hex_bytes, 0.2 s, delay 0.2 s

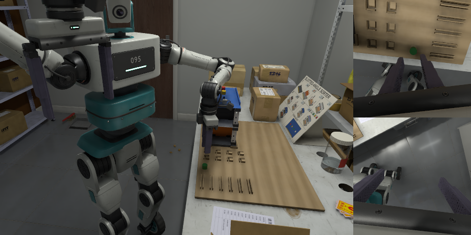R -202 196 478, 0 100 0, -64 0 -76, 128. L 131 564 874, 0 100 1, 13 1 -99, 38. Base. Camera 684, 0 44 90, 100 -1 0

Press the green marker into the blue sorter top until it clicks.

8008008008008008000007FD805911800800800B35800800800
